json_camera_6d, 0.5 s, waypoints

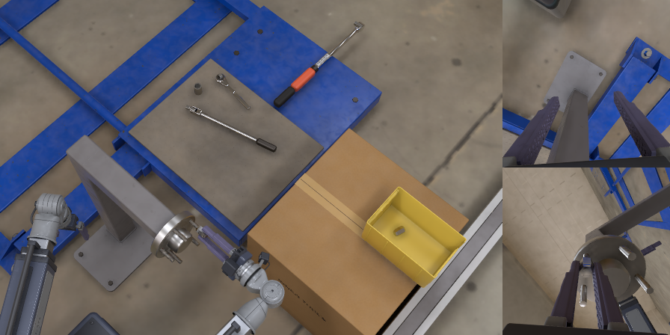R -123 177 1781, -74 -62 28, -41 74 53, 19. L -543 203 2026, -1 42 91, -99 -11 4, 80. Camera 2318, 1 -42 -91
{"right": {"position": [-0.123, 0.177, 1.781], "rotation": [0.535, -0.277, 0.798, -0.415, 0.737, 0.534], "gripper": 0.019}, "left": {"position": [-0.543, 0.203, 2.026], "rotation": [-0.113, 0.899, -0.422, -0.993, -0.108, 0.036], "gripper": 0.080}}

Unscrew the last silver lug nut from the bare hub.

{"right": {"position": [-0.123, 0.177, 1.781], "rotation": [0.663, -0.579, 0.474, -0.132, 0.533, 0.836], "gripper": 0.034}, "left": {"position": [-0.543, 0.203, 2.027], "rotation": [-0.113, 0.900, -0.422, -0.993, -0.108, 0.036], "gripper": 0.080}}
